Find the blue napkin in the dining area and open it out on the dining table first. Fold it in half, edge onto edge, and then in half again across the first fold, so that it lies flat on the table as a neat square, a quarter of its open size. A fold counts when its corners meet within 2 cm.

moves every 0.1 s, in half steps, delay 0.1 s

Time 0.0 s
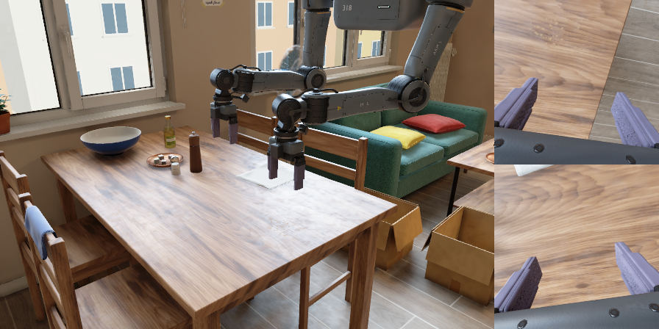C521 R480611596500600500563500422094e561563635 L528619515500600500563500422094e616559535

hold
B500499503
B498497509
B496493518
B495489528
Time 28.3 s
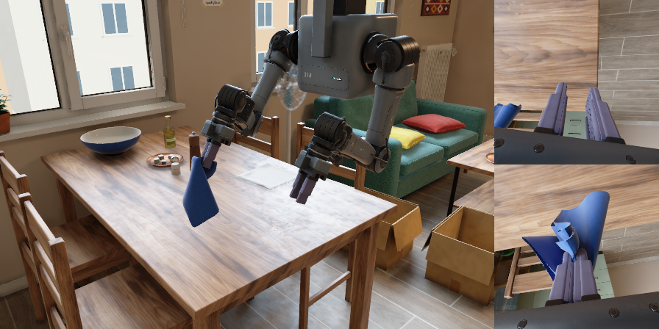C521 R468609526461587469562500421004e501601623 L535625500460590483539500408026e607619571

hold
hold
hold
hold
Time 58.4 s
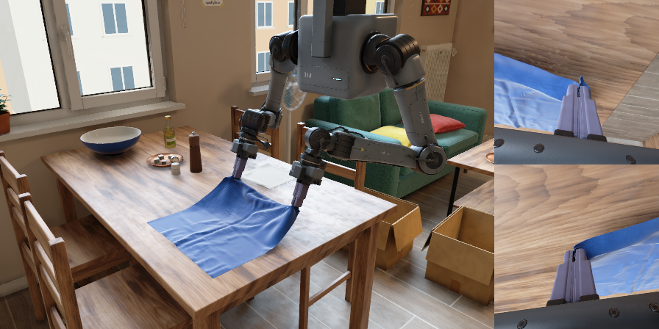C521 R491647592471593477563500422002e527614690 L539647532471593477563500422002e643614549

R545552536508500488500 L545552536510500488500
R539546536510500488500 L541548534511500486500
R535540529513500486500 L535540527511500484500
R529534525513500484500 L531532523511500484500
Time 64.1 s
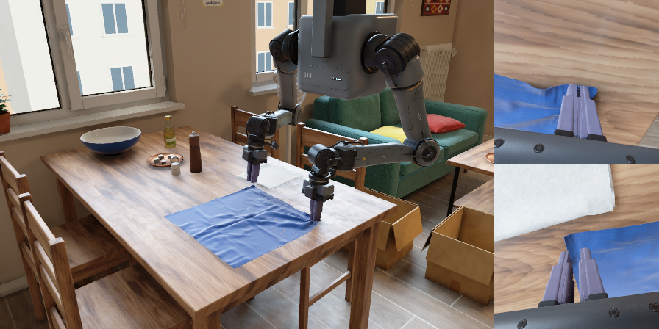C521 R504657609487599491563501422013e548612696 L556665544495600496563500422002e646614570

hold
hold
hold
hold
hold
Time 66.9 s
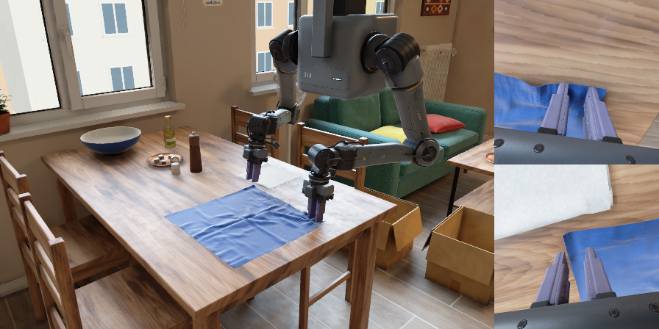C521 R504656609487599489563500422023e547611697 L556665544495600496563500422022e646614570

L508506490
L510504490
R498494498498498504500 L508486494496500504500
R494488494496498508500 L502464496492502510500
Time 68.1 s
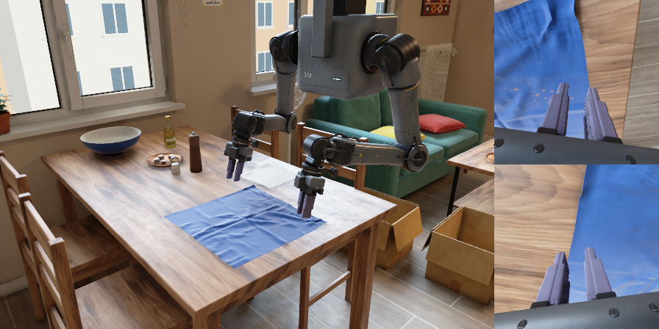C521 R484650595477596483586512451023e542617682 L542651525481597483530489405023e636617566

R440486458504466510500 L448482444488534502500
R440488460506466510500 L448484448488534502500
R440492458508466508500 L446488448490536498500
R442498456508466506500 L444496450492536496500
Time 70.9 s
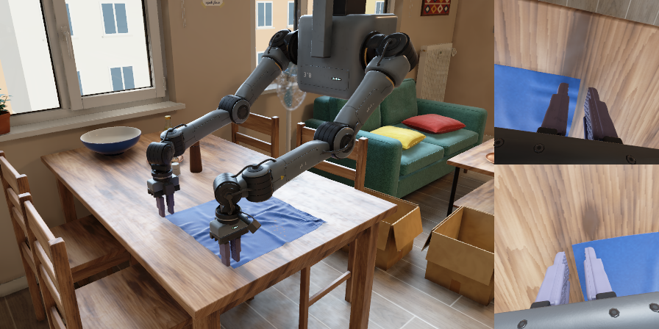C521 R431663552501600501577498563023e489587617 L488663482501600501422502437023e564590525

R502520500 L502518500
R500512500 L500510498
hold
hold
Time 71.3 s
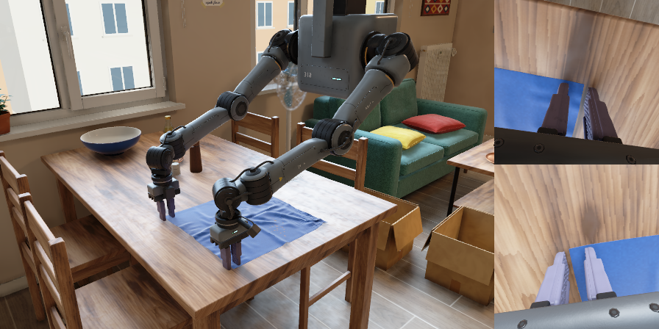C521 R431665552502600502577497563023e487583614 L489665482503600502423503437022e562587524

R502506502500500500477 L502508500500500500478
hold
hold
hold
hold
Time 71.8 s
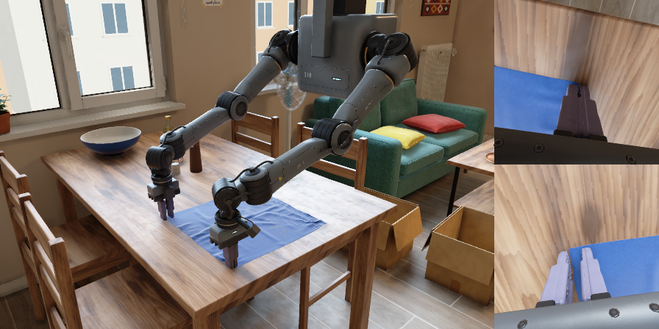C521 R431665552502600502577497563009e487583614 L489665482503600502423503437002e562586523

hold
hold
hold
R512490506494500506500 L510492510496500508500
R522472513490500512500e540580554 L517474519489500514500
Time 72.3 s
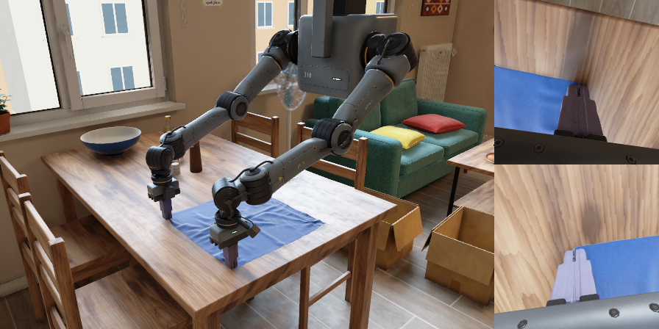C521 R431665552502600501577498563002e487583614 L488665482502600502422502437002e562586523

R533460527489500514500 L533460527487500516500
R533448529487500516500 L533446529487500518500
R539438532485500517500 L537436531485500517500
R548430542485500519500 L548430540485500519500
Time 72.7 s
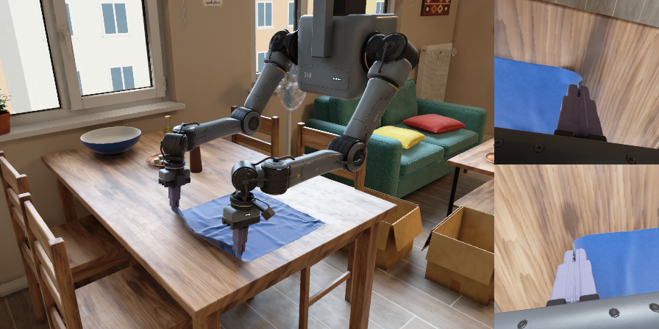C521 R438655557490599491577513563002e499601626 L495655487489599492423486438002e576603534

R556428548485502521500 L558428546483500519500
R558428550485502521500 L562428548483500519500
R558428550485500521500 L562428546485500519500
R560430552485500519500 L562430548485500519500
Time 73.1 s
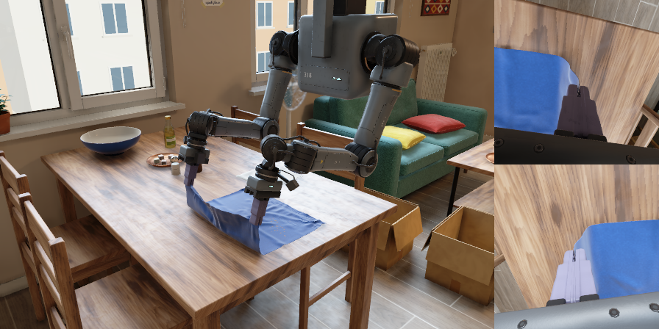C521 R450639567474595480573532560002e518613637 L507639497474594480427467441002e590614550

R564436555485500519500 L566438553485498519500
R568444557485500517500 L570444555485498517500e572514565
R570466559489500514500 L570464557487500514500
R570492559494500510500 L570492557492500510500
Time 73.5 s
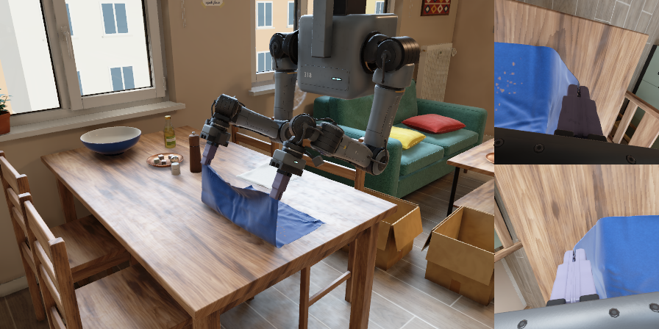C521 R466626580461587469567550555002e539619652 L523626511461587469433450445002e609619568

R566520555 L568522553
R560546548500500498500 L562544548502502498500
R554558542502500496500 L552556544504502496500
R550562542504500494500 L548562542506500494500
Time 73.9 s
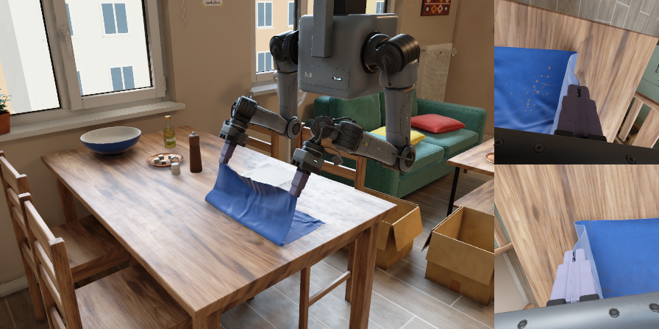C521 R479632590460586469567551555002e544619669 L536632520460586469433449446002e627619569

R549560538504500494500 L548562540506500494500
R549558536504500494500 L546560540504500494500
R541554534504500494500 L541552534504500494500
R533544525502500494500 L533544525
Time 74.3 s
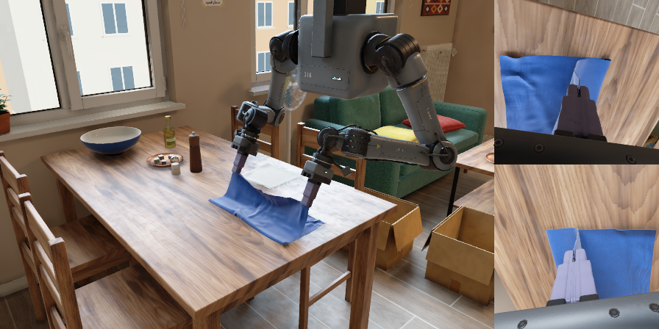C521 R490645599463589472569546556002e529612695 L546645529464589471431454444002e650611547

R523532521 L523534521504500498500
R512516508500500498500 L516516505
hold
hold
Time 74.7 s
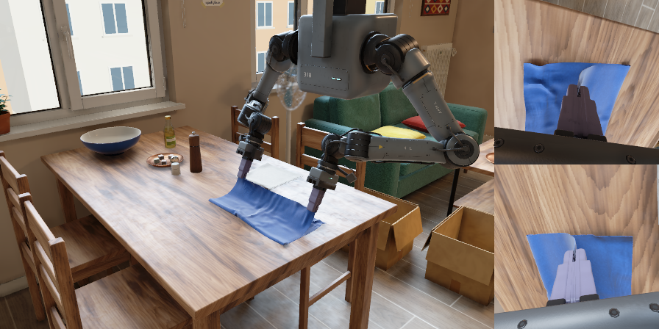C521 R493651602465590473570544557002e511602704 L551651533465590473431456443002e655601527

hold
hold
hold
R498500500 L498500498
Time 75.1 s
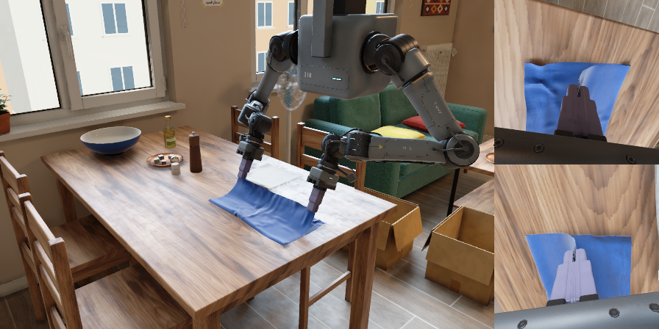C521 R494651602465590473570544557002e512603704 L551651533465590473431456443002e655601528

hold
hold
L500498500
hold
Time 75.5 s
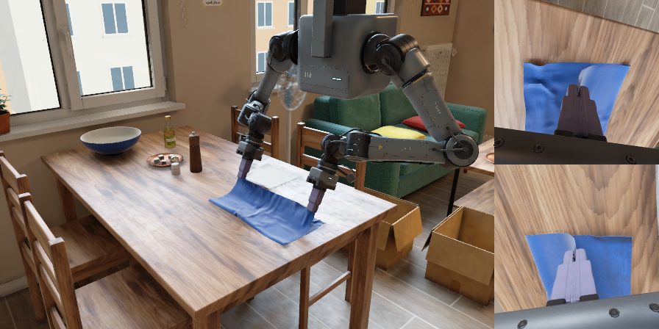C521 R494651602465590473570544557002e513603704 L550651533465590473431456443002e654601528

hold
hold
R514512509504500496500 L512514508502500496500
R527528517506500492500 L525528517506502490500
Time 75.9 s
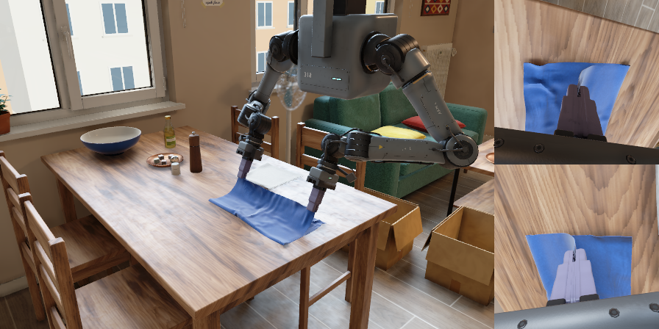C521 R494652603466591474570543557002e515604704 L551652533466590474430457443002e655601529

R537536523506500488500 L535534521508502488500
R531534527508500488500 L533536525508500490500
R531532519506500490500 L527532517504500490500
R526528511504500494500 L524528511504500492500
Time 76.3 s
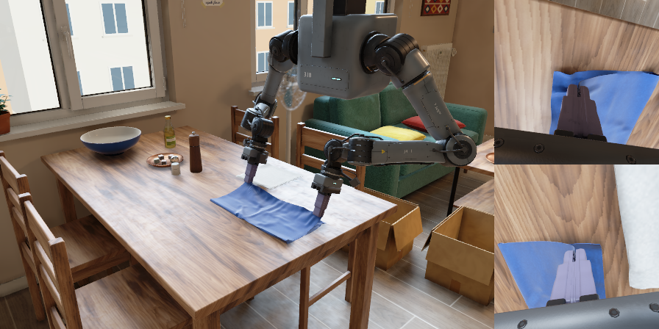C521 R501659608474594478573534559002e521605705 L558658538473594479427465441002e658603536

R514522513504500496500 L513524515
R514520513 L514520513502500498500
R512514504 L512510502
hold
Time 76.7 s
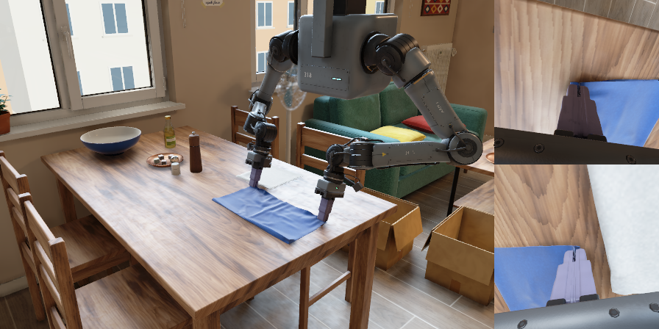C521 R505663610476595481574531560002e516602707 L561663540476595480426469441002e659600531

R500500502500500498500
hold
hold
hold
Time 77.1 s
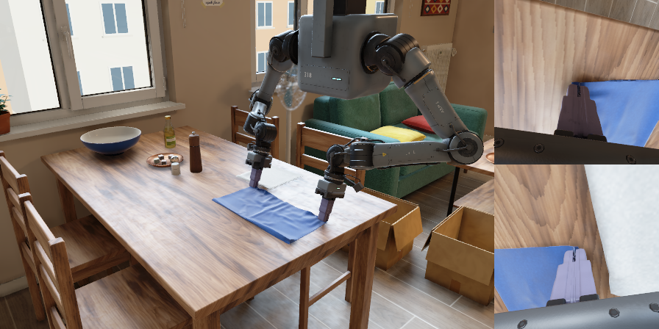C521 R505664610476595481574531560002e516602707 L561663540476595481426469440002e659600530

hold
L500502502
hold
hold
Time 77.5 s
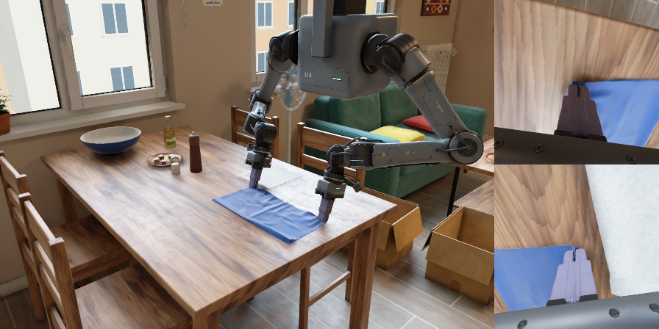C521 R505664610476595481574531560002e516602707 L561664540476595481426469440002e659599530

hold
L502500500
hold
R500500500500500500515 L500500500500500500515
hold
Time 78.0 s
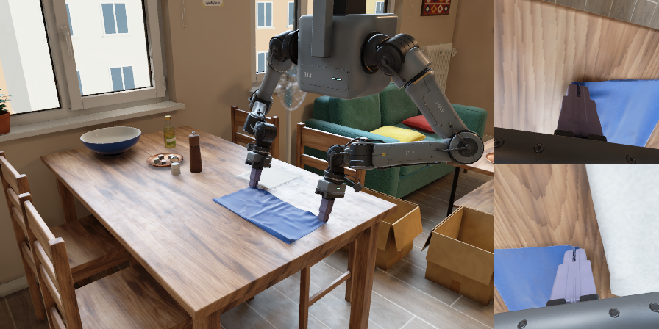C521 R505664610476595481574531560002e516602707 L561664540476595481426469440002e659599529

hold
hold
hold
hold
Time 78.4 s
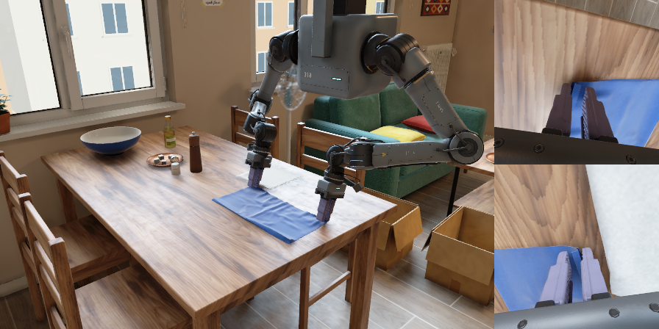C521 R505664610476595481574531560017e516602707 L561664540476595481426469440017e659599529

hold
hold
hold
hold
R502502500 L502500500
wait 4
R514496511502500498500 L512498510502500496500
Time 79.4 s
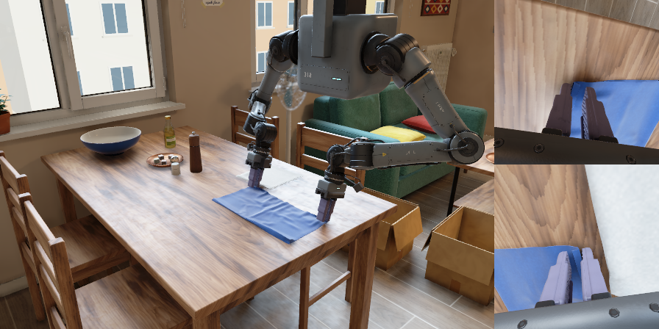C521 R505664610476595481574531560017e515601707 L561664540476595481426469440017e659599529

R523490517504500496500 L519490517
R514474509502500498500 L512474512
R496456492498500502500 L494456494
R482456491 L486456489498500502500
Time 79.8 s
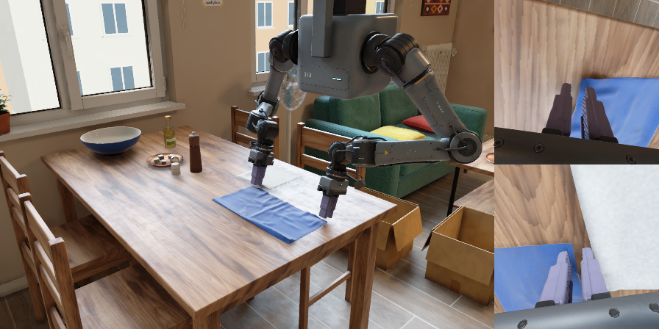C521 R508661612478596482575529560017e527605707 L564661542477596482425471440017e661602540

R484464495500500504500 L488466494
R494480492 L494478488
L496492496
R496498500
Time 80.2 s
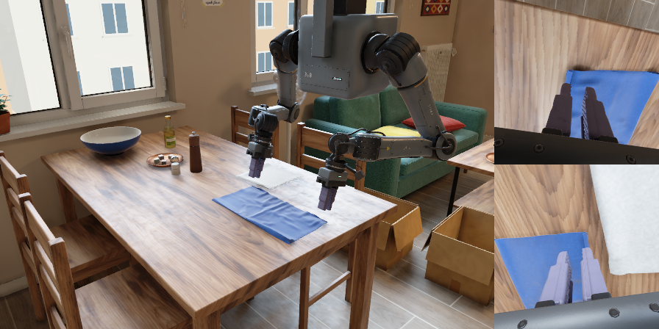C521 R506653610476595481574531560017e546609701 L562653540476595481426470441017e657609567

hold
hold
hold
R500492500e502492500 L500492500e502492490
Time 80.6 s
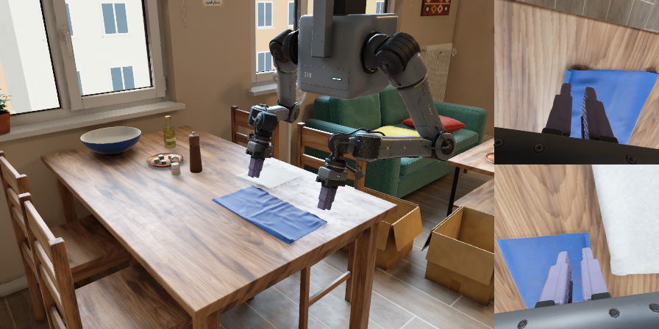C521 R505653610476595481574531560017e546609700 L562653540476595481425470441017e657609566

R500478500e502478500 L500478500e502476490
R502464500e502464500 L500464500e500464498
R500452500e516460493 L500452500e493462522
R498446500e531460487 L500446500e489462536
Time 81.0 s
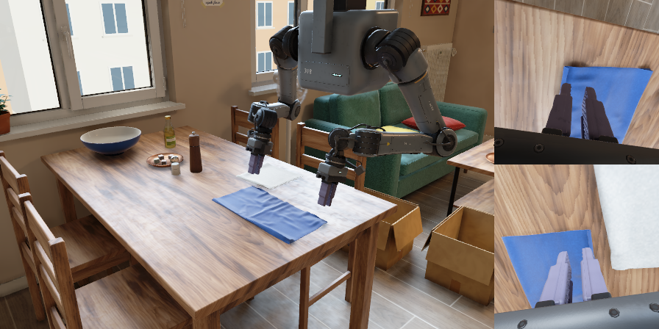C521 R506648610476595481574531560017e547605700 L562648540476595481426469441017e658604566

R500450500e520460491 L500450500e493460522
R500460500e498458502 L500458500e500458496
R498462500e492458506 L498462498e502460490
R500462500e496460504 L498462498e500460494
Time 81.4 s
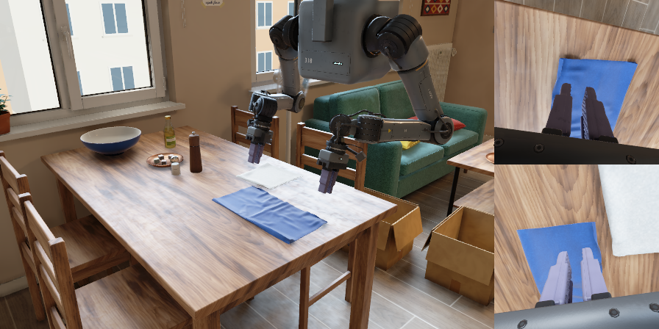C521 R505638610476595481574531560017e551596698 L562637541476595481426470441017e656595571

R502460500e502460500 L500460500e498462502
R500460500e498460502 L500460500e500460496
R500470500e473456513 L500468500e509456466
R500486500e465468515 L500484500e510468456
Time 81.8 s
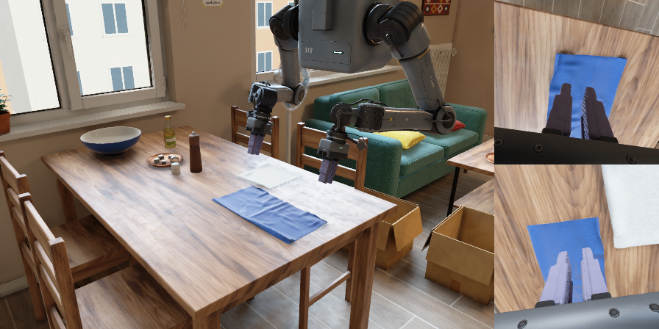C521 R505629610476595481574531560017e551587699 L562629540476595481426470441017e656586570

Re484488507 Le503490478
R500500500
hold
hold
